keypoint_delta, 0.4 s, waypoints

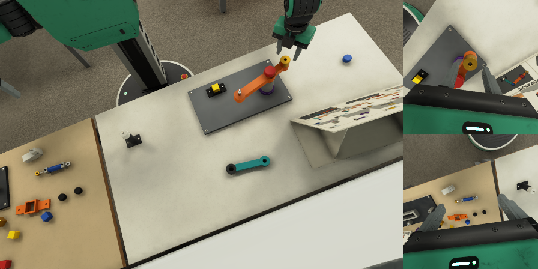R -698 571 350, 0 100 0, 97 0 23, 110. L 185 720 534, 0 100 0, 84 0 -54, 48. Camera 891, -13 93 34, 99 14 0

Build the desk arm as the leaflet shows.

R500500500 L477470445496499493505500506
